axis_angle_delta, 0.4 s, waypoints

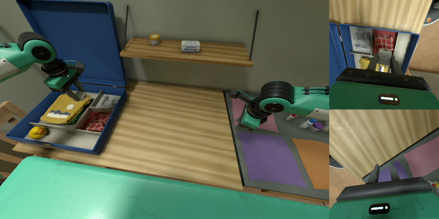R 454 -264 192, 18 0 -98, 91 -38 16, 30. L 449 440 269, 6 -1 -100, -100 6 -6, 35. Base. Head 9 52. Camera 128 12 647, 61 9 -78, 15 -99 0

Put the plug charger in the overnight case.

right position: 0.0 0.0 0.0
left position: -7.0 12.5 -6.3; rotation: -0.03 0.27 0.96 2.3; gripper: 3.2
head: -0.2 0.0
